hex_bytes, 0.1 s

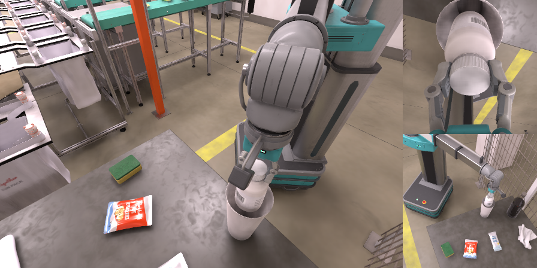R 93 314 212, 0 100 0, -86 0 50, 36. Camera 593, -2 70 71, 100 3 0

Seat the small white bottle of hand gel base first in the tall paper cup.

7FD80487F800800800FAA
